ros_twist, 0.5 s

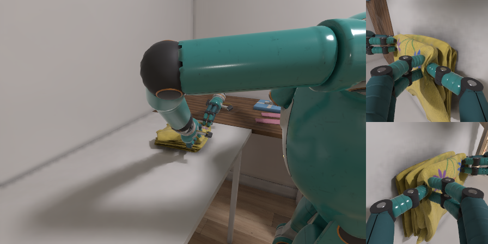R 466 -175 845, 4 79 -61, -14 60 78, 0, tips 0 -7 141, 12 9 144, -12 8 144. L 451 -19 852, 16 -78 -61, 6 62 -78, 1, tips 0 8 143, 12 -10 145, -12 -10 145. Base. Camera 118 694 1229, 44 -82 -37, -88 -48 -1

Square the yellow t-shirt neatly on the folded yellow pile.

right_twist: {linear: {x: 0.001, y: -0.006, z: 0.006}, angular: {x: 0.00, y: 0.00, z: 0.00}}
right_gripper: {position: 0.000}
right_thumb: {thumb_x: 0.000, thumb_y: 0.008, thumb_z: -0.002}
right_index: {index_x: 0.000, index_y: -0.009, index_z: -0.001}
right_middle: {middle_x: 0.000, middle_y: -0.008, middle_z: -0.001}
left_twist: {linear: {x: 0.002, y: 0.003, z: -0.002}, angular: {x: 0.00, y: 0.00, z: 0.00}}
left_gripper: {position: 0.000}
left_thumb: {thumb_x: 0.000, thumb_y: 0.000, thumb_z: 0.000}
left_index: {index_x: 0.000, index_y: 0.000, index_z: 0.000}
left_middle: {middle_x: 0.000, middle_y: 0.000, middle_z: 0.000}
cmd_vel: {linear: {x: 0.000, y: 0.000}, angular: {z: 0.000}}
